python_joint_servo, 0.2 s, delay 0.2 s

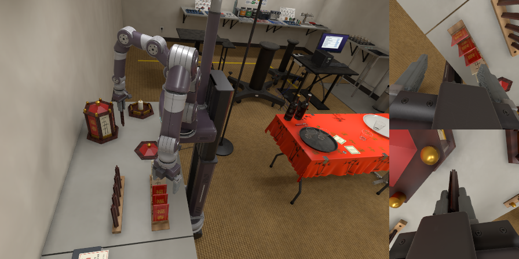R joints 23 44 27 101 5 9 7, 381 -323 213, 0 1 -100, -58 -81 -1, 19. L joints 68 5 29 128 0 17 -23, 154 419 361, 0 0 -100, 71 -71 0, 94. Torso joints 919. Base. Camera 232 961 1105, -22 -74 -63, -97 18 13
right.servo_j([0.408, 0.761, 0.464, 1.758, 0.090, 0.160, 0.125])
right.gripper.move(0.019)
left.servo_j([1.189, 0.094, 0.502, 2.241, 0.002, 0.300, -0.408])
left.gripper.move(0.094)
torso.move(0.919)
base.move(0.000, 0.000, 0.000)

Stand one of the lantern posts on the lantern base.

right.servo_j([0.679, 0.862, 0.373, 1.578, -0.001, 0.329, -0.346])
right.gripper.move(0.000)
left.servo_j([1.188, 0.093, 0.502, 2.242, -0.002, 0.299, -0.403])
